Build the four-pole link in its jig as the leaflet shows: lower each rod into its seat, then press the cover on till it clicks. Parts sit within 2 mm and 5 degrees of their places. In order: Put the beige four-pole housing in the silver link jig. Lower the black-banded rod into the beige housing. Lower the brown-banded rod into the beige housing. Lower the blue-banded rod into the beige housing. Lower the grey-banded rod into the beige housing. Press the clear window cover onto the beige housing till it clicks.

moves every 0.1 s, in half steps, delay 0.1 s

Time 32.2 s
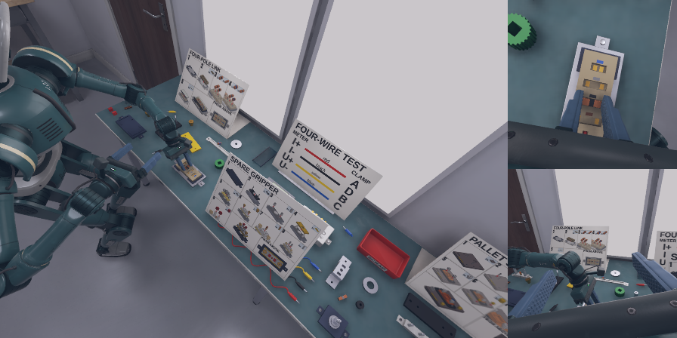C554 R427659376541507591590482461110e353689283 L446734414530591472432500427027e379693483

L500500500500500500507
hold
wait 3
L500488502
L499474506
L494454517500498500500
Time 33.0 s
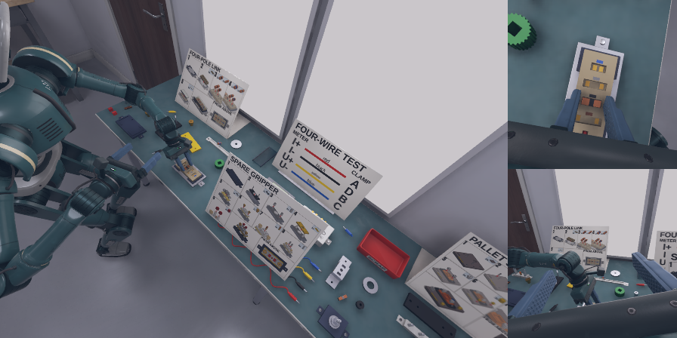C554 R427659376541507591590482461110e353689283 L446734414530591472432500427034e379692484

L489444530
L485438548500496500500
L480446563500494500492
L475458578500492500500
L468472587500490500500
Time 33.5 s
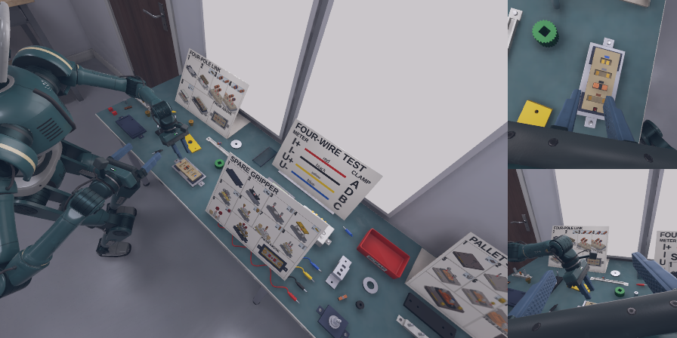C554 R427659375541507591590482461110e353689283 L443720423532591473434500425030e378688493

L467482595500488500500
L466486597500488500500
L470490592500490500500
L472490582500490500500
L477492567500492500500
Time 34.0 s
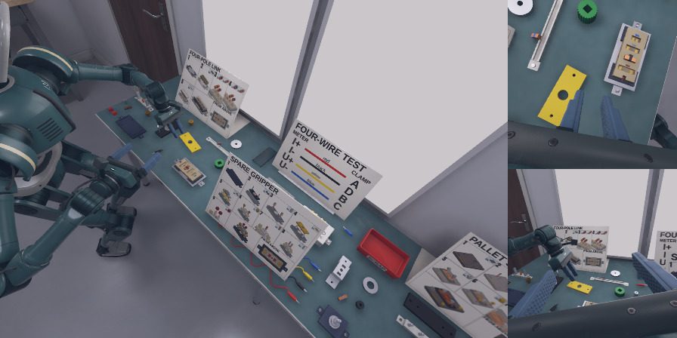C554 R427659376541507591590482461110e353689283 L435714447535591476442500419026e366686512

L483494548500494500500
L492498527
hold
hold
hold
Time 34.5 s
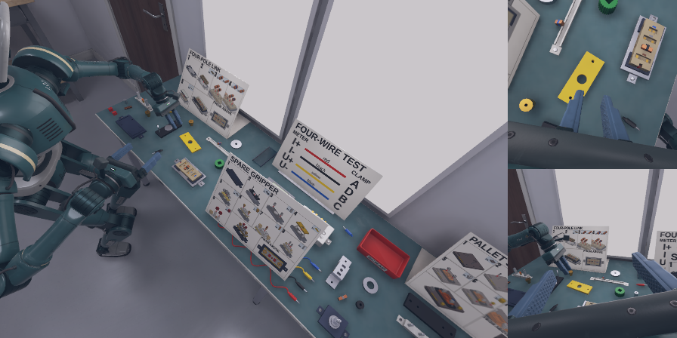C554 R427659376541507591590482461110e353689283 L431713458536590477446500416026e358684519

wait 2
B501498501
B501496503
B502493505
B503490507
B505487510
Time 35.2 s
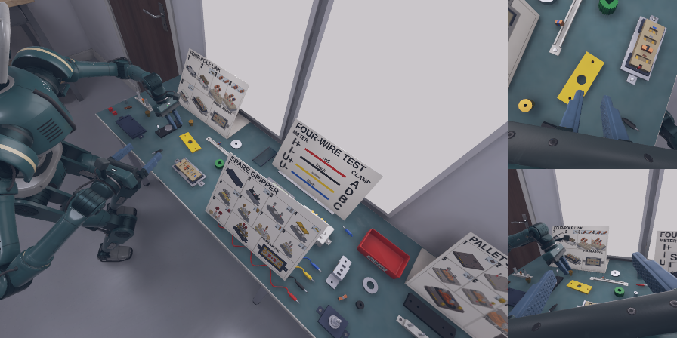C554 R428659375540507591591482462110e354689282 L431713457536590477446500416026e358684518

B506484512
B506481514
B507479515
B508476518
B509474519
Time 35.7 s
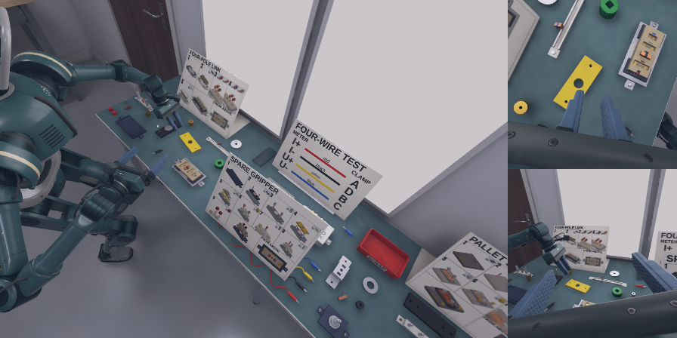C554 R433659372536507593592482466110e364689276 L433713454537590479450500413026e357684512

B509472521
B510470522
B511468524
B512466525
B513464527
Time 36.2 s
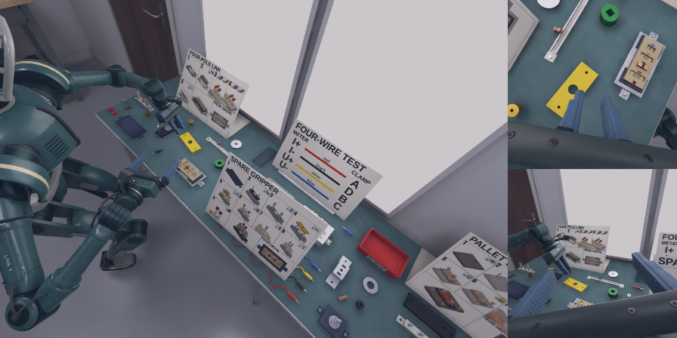C554 R442659367529507595595482473110e381689266 L436713449539590482457500410026e356684501

B513463527
B513462528
B513461529
B514461530
B514460530
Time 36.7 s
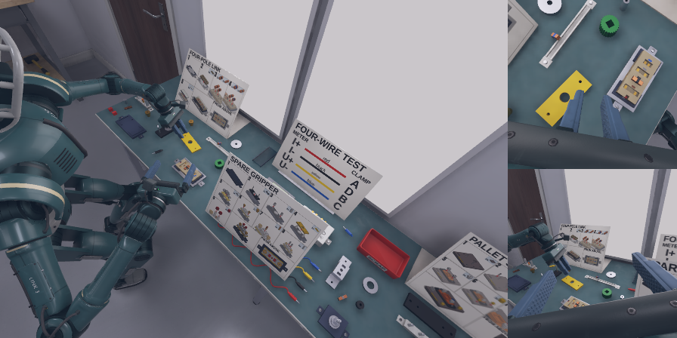C554 R455659363519507598597482483110e405689255 L440713443540590486466500406026e356684486

B514459530
B514459530
B515459531
B515459531
B514460530
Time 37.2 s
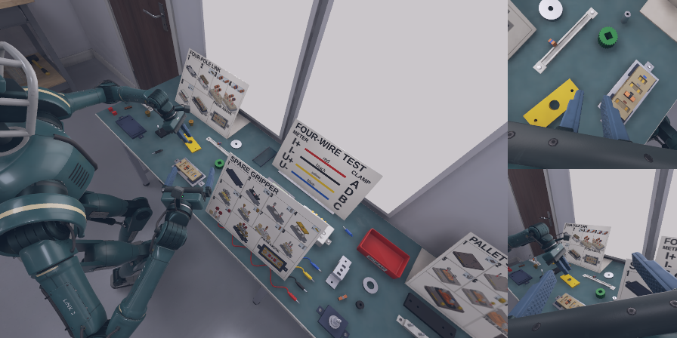C554 R470659359508507599598482493110e431689247 L446713438542590491477500403026e357684471

B513461529
B513462528
B513463527
B513464527
B512466526
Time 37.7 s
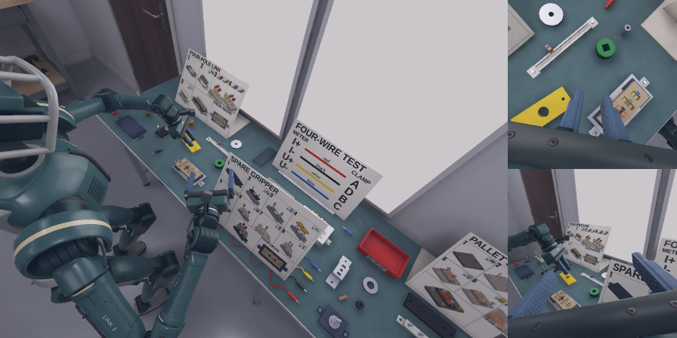C554 R484659357497507600598482504110e457689241 L452713433542590495488500401026e360684456

B511468524
B510469523
B510471521
B509473520
B508476518
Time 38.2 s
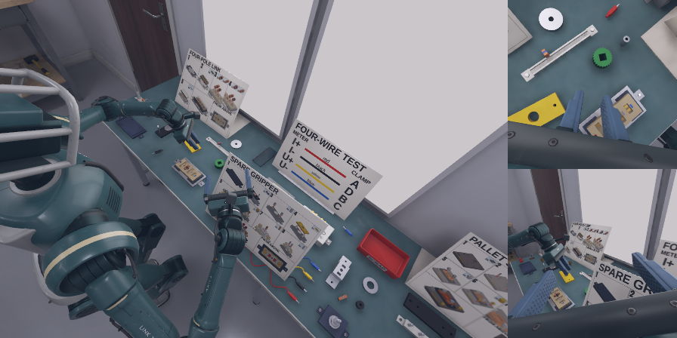C554 R496659356489507599598482513110e479689239 L457713429543590499496500400026e363684444

B507479516
B506481513
B506483512
B505487510
B504490508
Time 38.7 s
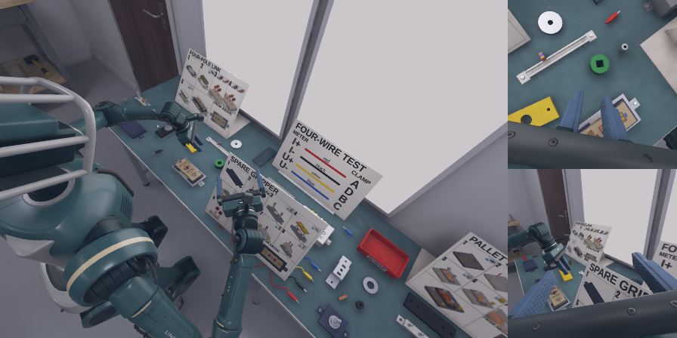C554 R503659356483507598597482518110e494689238 L461713427543590501502500400026e366684437

B502492506
B501495503
hold
hold
hold
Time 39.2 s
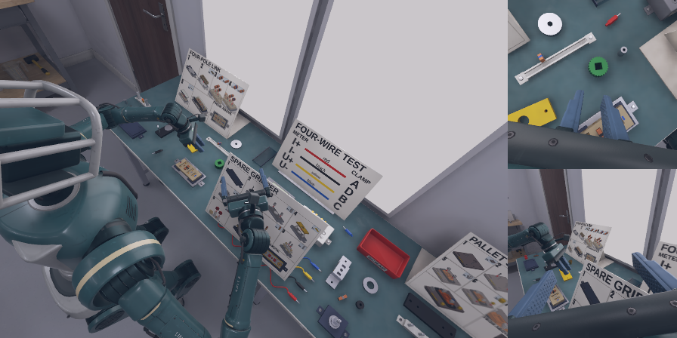C554 R506659356481507598596482520110e498689238 L462713426543590502504500400026e367684435

hold
L499500504
L492496519500498500500
L481492541500496500500
L469486567500492500500
L461482586500490500500
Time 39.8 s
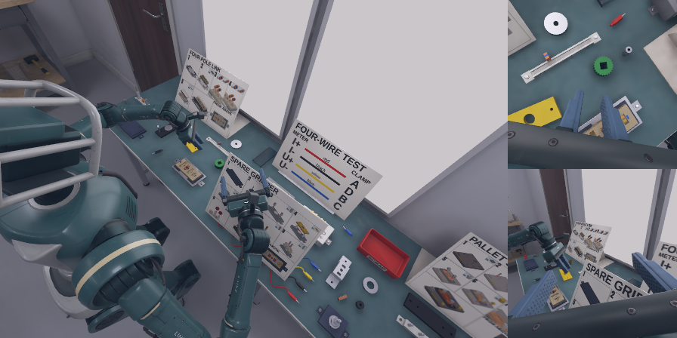C554 R506659356481507598596482520110e498689238 L460712430543590502505500400026e365683435

L456478597500490500500
L453478602500490500500
L450478606502490500500
L452478604502488500500
L453478602500488500500
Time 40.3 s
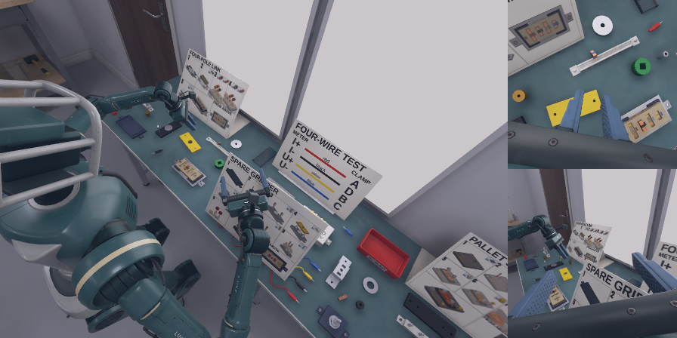C554 R506659356481507598596482520110e498689238 L448706455542590506514500401026e354676437

L451482602500488500500
L445492601500488500500
L439504591500490500500
L430520583502490500500
L424534575502488498500
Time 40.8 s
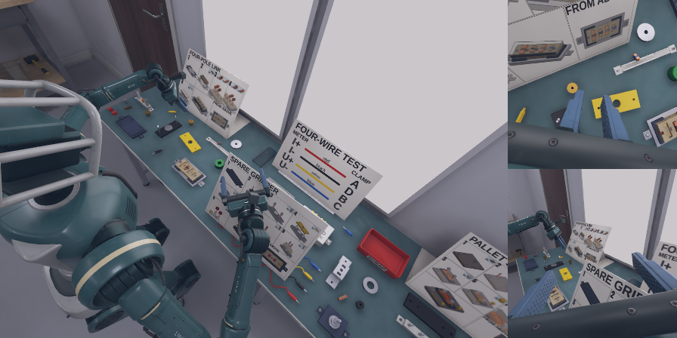C554 R506659356481507598596482520110e498689238 L434703481542590510524500403026e349672437

L419544570500488498500
L418544566500488500500
L415540559500488500500
L407532551500488500500
L399522533500488500500
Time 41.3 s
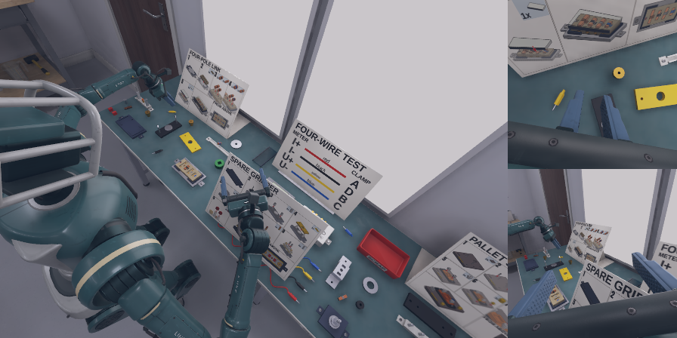C554 R506659356481507598596482520110e498689238 L413713499542590515534500406026e341671434

L393514519500488500500
L387508512502490500500
L388506508500490500500
L386506506500488500500
L384506505498488500500
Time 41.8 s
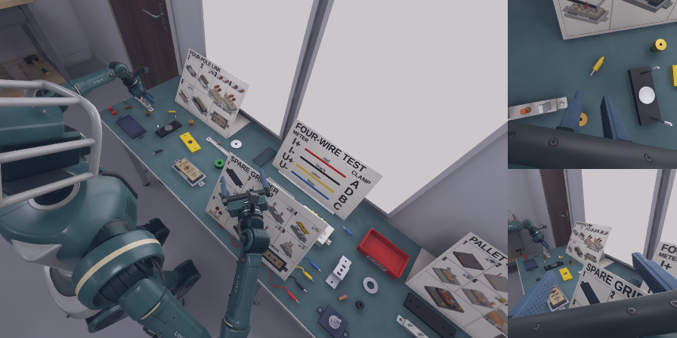C554 R506659356481507598596482520110e498689238 L384716504540589520543500410026e325663428

L384508507498490500500
L387512510498490500500
L398524516500490500500
L411534523500490500500
L433546524500492500500
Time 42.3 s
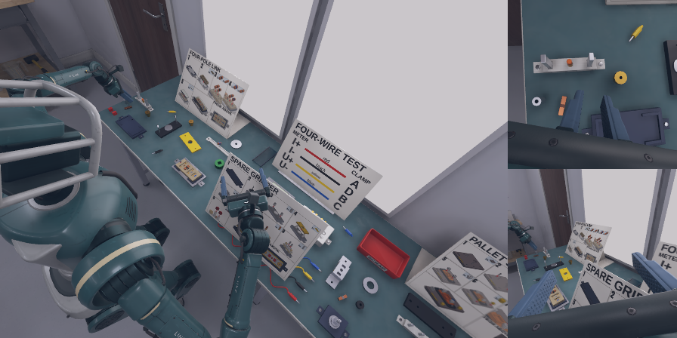C554 R506659356481507598596482520110e498689238 L355718507539589524552500415026e316651423

L458552522500494500500
L480544514
L492530507
L498514502
hold
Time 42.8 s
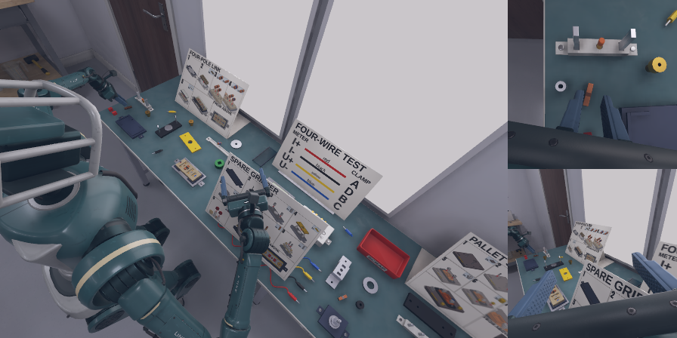C554 R506659356481507598596482520110e498689238 L345729511538589525556500417026e319660425

hold
hold
L503508505500502500500
L508516510500504500500
L512526513500506500500
L510528510500506500500
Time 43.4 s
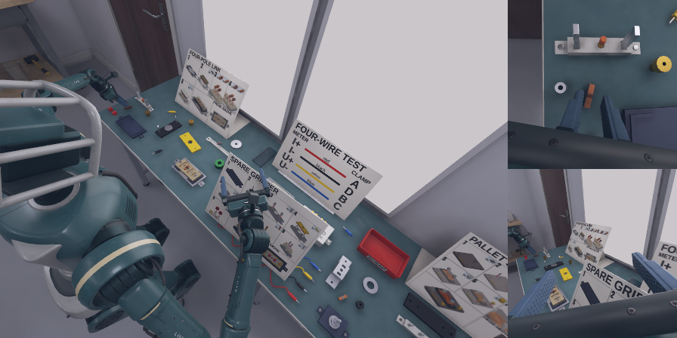C554 R506659356481507598596482520110e498689238 L345731512538589525555500416026e321663426

L507524506
L503516505
L500508502
L500504500
hold
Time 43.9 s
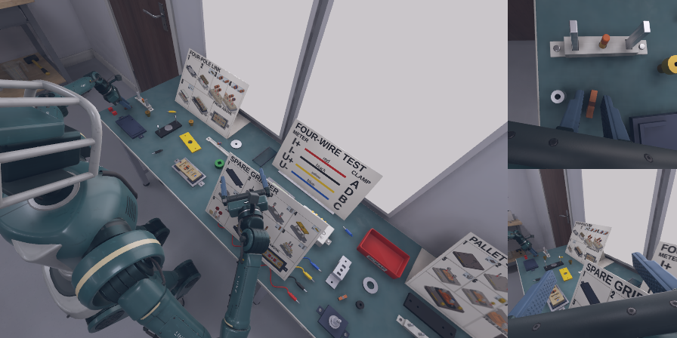C554 R506659356481507598596482520110e498689238 L346737514539589524552500415026e326669428

L500500500500500500474
hold
hold
hold
hold
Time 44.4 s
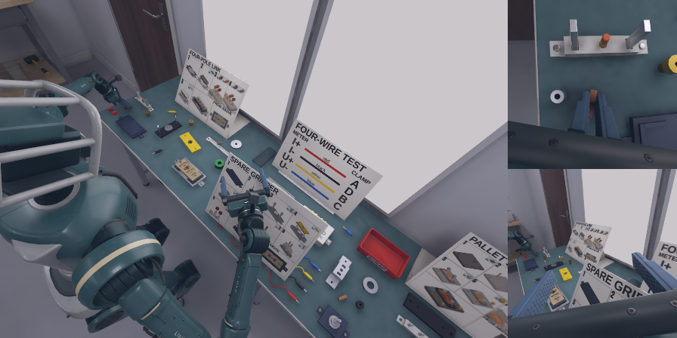C554 R506659356481507598596482520110e498689238 L346737513539589524552500415009e326669428

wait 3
L500486500
L500470498
L506450493
L516438485
L533428481
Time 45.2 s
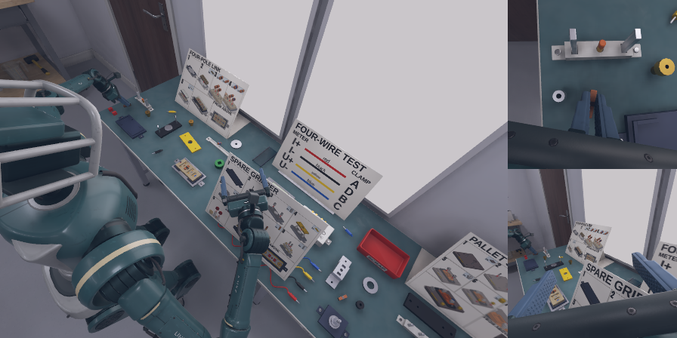C554 R506659356481507598596482520110e498689238 L347731513539589524552500415009e323665427

L549428482500498500500
L567436494500496500500
L581442506500496500500
L593454514500496500500
L599464514502494498500
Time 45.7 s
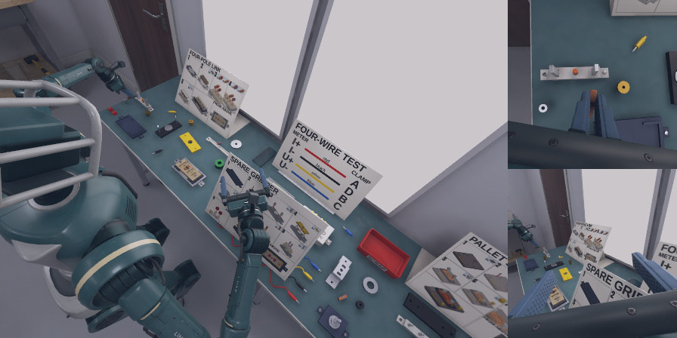C554 R506659356481507598596482520110e498689238 L361714511538589524554500416009e320657426

L605474505502494498500
L608480495502494500500
L607484489502494500500
L608486485500494500500
L594490472500494500500
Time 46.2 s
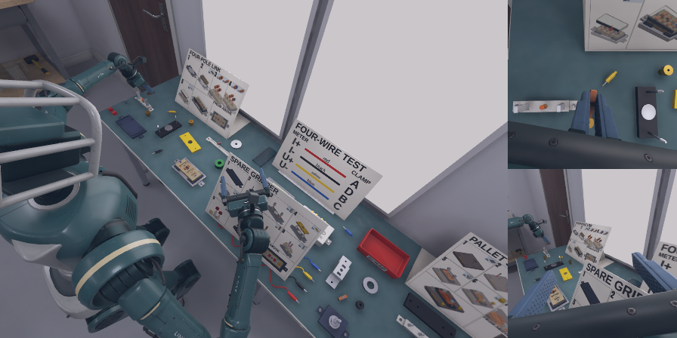C554 R506659356481507598596482520110e498689238 L389708511536589527559501419009e331666432

L584496455500494498500
L566504431
L552508413500496498500
L542512401500494500500
L537514398500494500500
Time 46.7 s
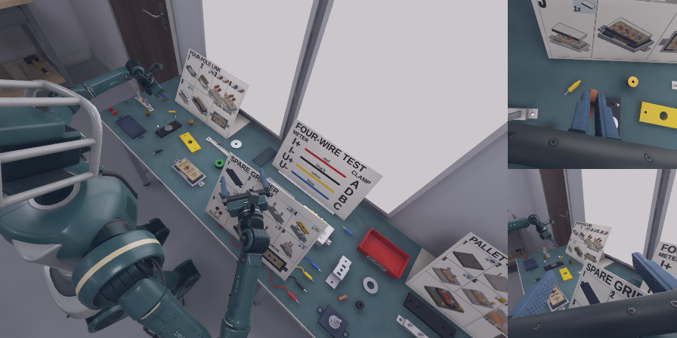C554 R506659356481507598596482520110e498689238 L409708497535589529563501422009e334668432

L535514395498496500500
L536512393498496500500
L536514393498494500500
L537514398498494500500
L537514398500494500500e519516506
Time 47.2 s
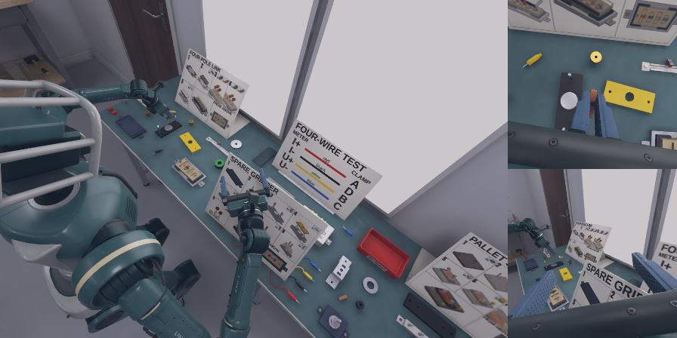C554 R506659356481507598596482520110e498689238 L419711470533589531567502425009e330667431

L537512396500494500500
L537512398500494500500
L537514398498494500500
L537516400498494498500
L538518400
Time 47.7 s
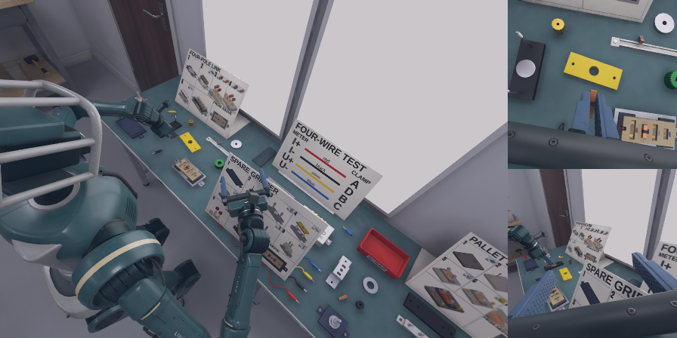C554 R506659356481507598596482520110e498689238 L429715444531589533570502429009e338675432

L542528413500496500500
L543538426498494500500
L536546447
L526546465
L514538483500500500500
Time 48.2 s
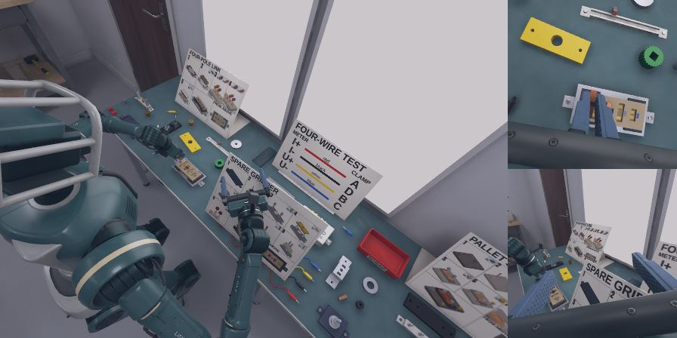C554 R506659356481507598596482520110e498689238 L440723422530589534573501432009e355690431

L508528493
hold
L500504500
hold
hold
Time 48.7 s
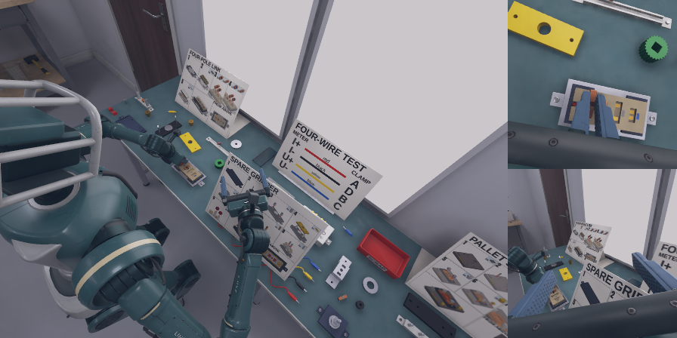C554 R506659356481507598596482520110e498689238 L442730420530589535573501432009e357693429

L494504499500500502500
L490506498
L490508498
L494508499
hold
hold
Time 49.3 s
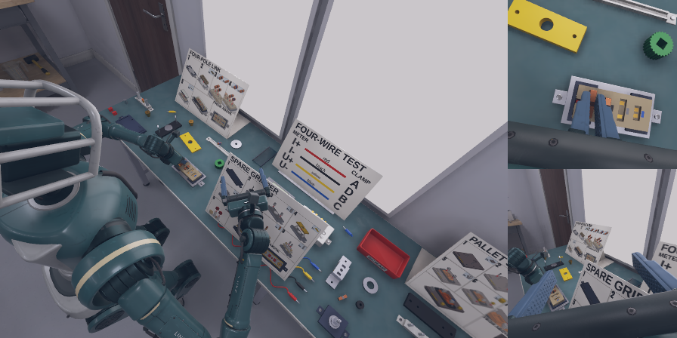C554 R506659356481507598596482520110e498689238 L440731420530589534573502432009e355693429

hold
L500502500
L500504498
L500504498500500502500
hold
hold
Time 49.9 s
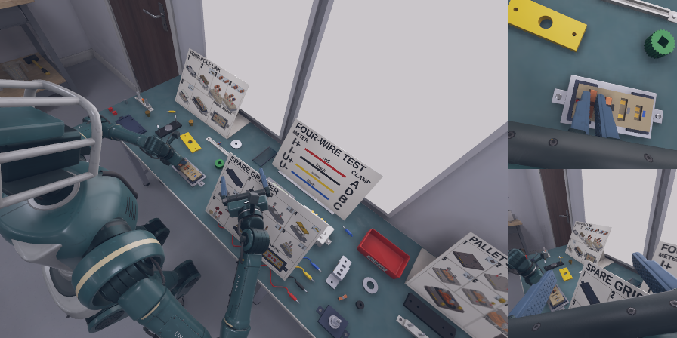C554 R506659356481507598596482520110e498689238 L440732420529589534573502432009e355694428

hold
L498502502
L498506502
L500508500
L500506500
L500506500
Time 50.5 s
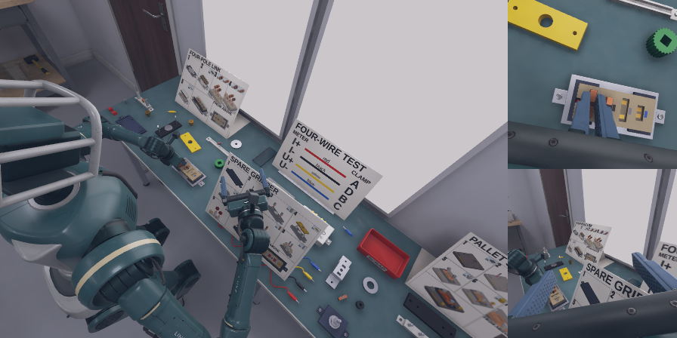C554 R506659356481507598596482520110e498689238 L440733420529589534573503432009e355694428

L500506500
hold
hold
L500500500
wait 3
L500500500500500500514
L500500500500500500507
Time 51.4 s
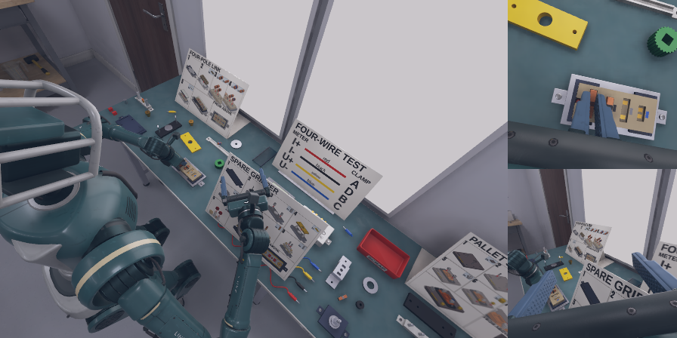C554 R506659356481507598596482520110e498689238 L440734420529589534573503432009e355694428

hold
hold
hold
hold
L502490502
L503476505
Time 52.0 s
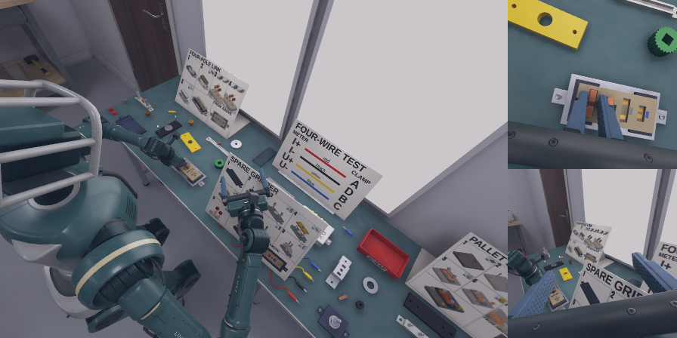C554 R506659356481507598596482520110e498689238 L440734420529590534573503432016e355694428

L510456512498500502500
L518446520497498505500
L533444534494498507500
L547452545490498510510
L557468556485498511500
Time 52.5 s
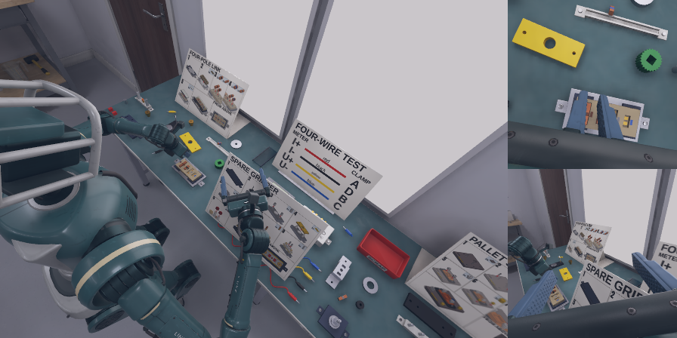C554 R506659356481507598596482520110e498689238 L445722425525592531574503433016e361690431

L566482564483496513500
L567494566482496515500
L571500567482496517500
L573504567480496516500
L571510567480496514500
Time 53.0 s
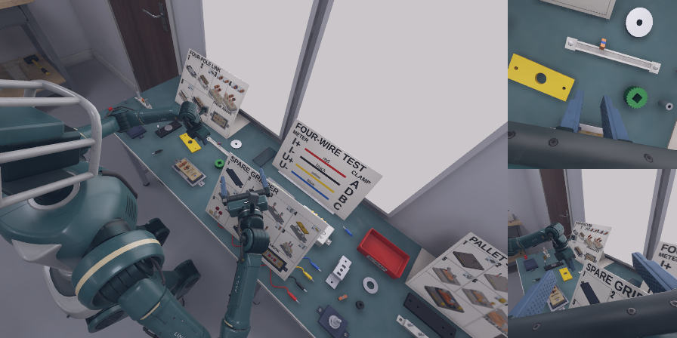C554 R506659356481507598596482520110e498689238 L462718442512598516576501435026e381685432

L566518562483496513500
L558526554487496512500
L544534540492498508500
L530538529495498505500
L515536518
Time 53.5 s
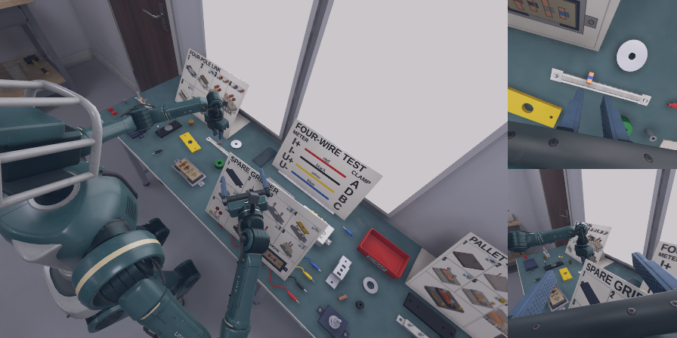C554 R506659356481507598596482520110e498689238 L476724455502600502578500438026e405676427

L507528508
L500518502
hold
hold
hold
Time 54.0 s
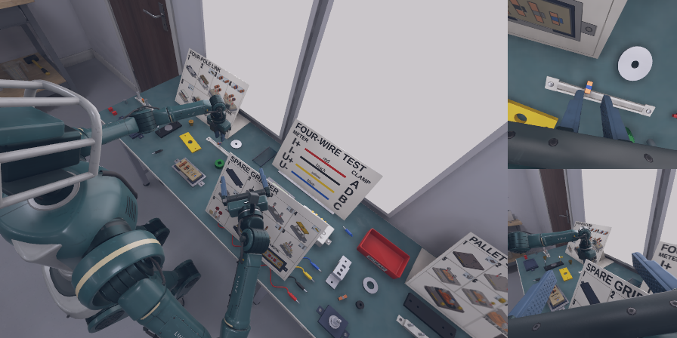C554 R506659356481507598596482520110e498689238 L478728457501600501579500438026e409676424

L501514506500506498500
L500528510502510498500
L500536510502510498500
L500536508502510498500
L501532506
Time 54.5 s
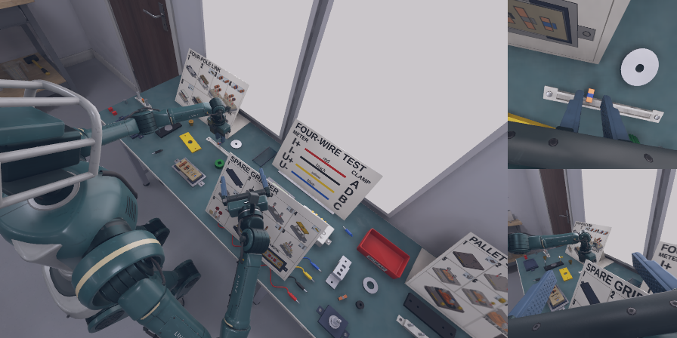C554 R506659356481507598596482520110e498689238 L478734459502600503575500433026e409677423

L500524502
L500512500
L500504500
hold
L500500500500500500474
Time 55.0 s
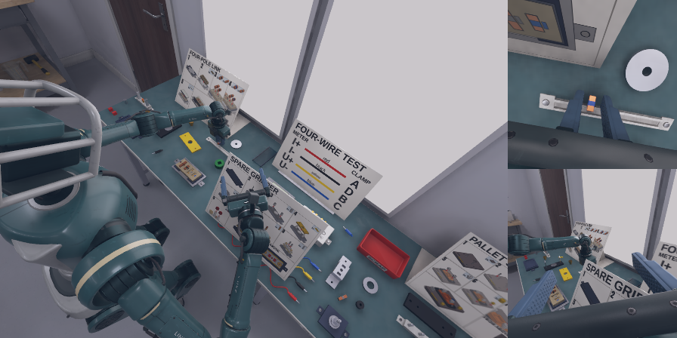C554 R506659356481507598596482520110e498689238 L477738459503600503573500432026e410678422

L500500500
hold
hold
hold
hold
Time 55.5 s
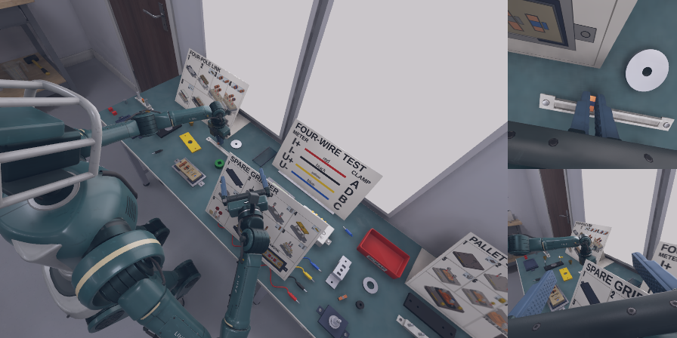C554 R506659356481507598596482520110e498689238 L477738459503600503573500432009e410678422

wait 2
R516496500498504500500 L500486500
R533490497494508501460 L500472500
R556482496487512501460 L495454495502500498500
R572480498485516501460 L491442486
R585476496484520500460 L482434469505500497500
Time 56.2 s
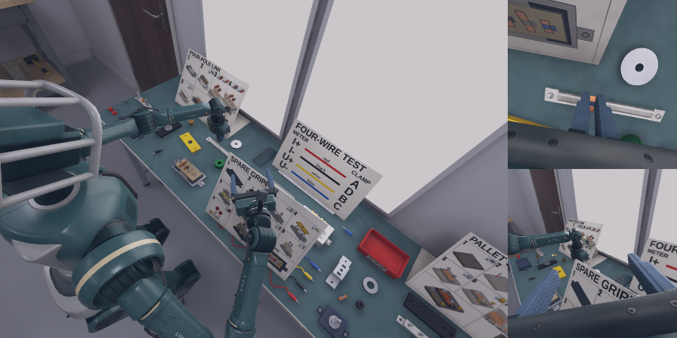C554 R514656356488513598598484514094e501684238 L477731458503600504573501432009e408677424

R591474496481522502460 L477436454506500493500e448518523
R590474493481522502460 L469450438510500490500e436530521
R581476495483520502460 L463464426513498488500
R562484495487514501464 L459482415515498487500
R546488498490510500500 L459492409516500485500
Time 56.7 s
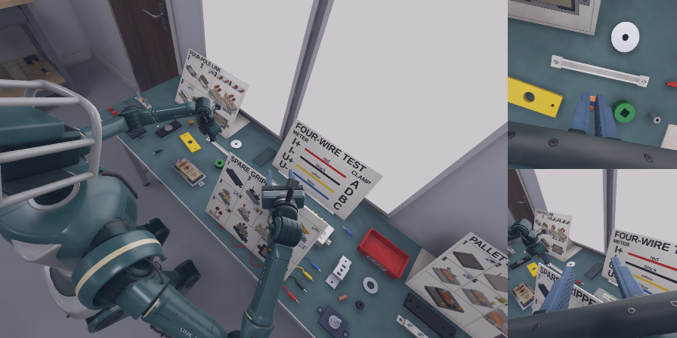C554 R536650355505528596599486499049e508673241 L470718444511598514573501432009e394682430

R525494499494506501500 L457500407518500483500
R508496500 L459500409516500483500
L461504409516500483500e465510502
L462510412516500485500e476496507
L466526421515500487500e485496505
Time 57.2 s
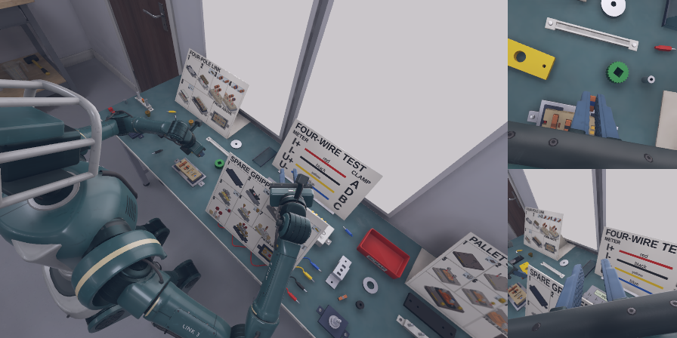C554 R541649354508532595599487496027e510672245 L460718420525592530573502432009e380689431

L472538432513500488500e492504500
L478546450508500492500e494504499
L485546468505500495500e495510497
L493538484503500497500
L499528494
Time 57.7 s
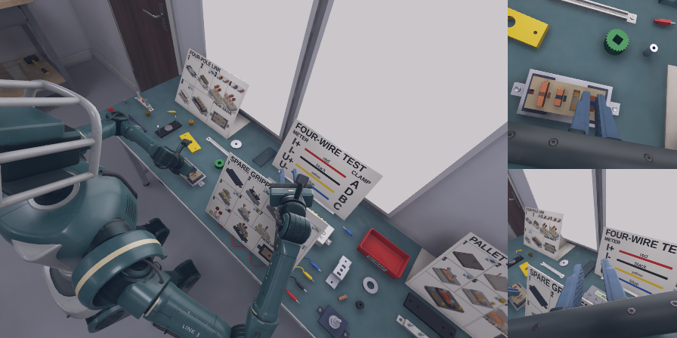C554 R541649354508531595599487496027e510672245 L454728407533586539574502432009e378689431

L500514498
hold
L500500500
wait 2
L502500502
L503502505
hold
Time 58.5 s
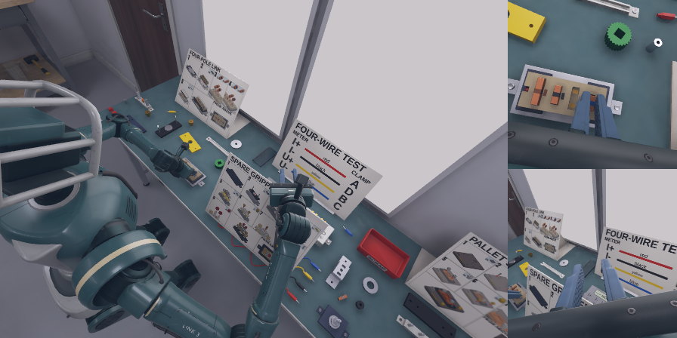C554 R541649354508531595599487496027e511672245 L454731406533586539574502432009e377691430

hold
hold
L500502500
L500506500
L500508500
L500508500
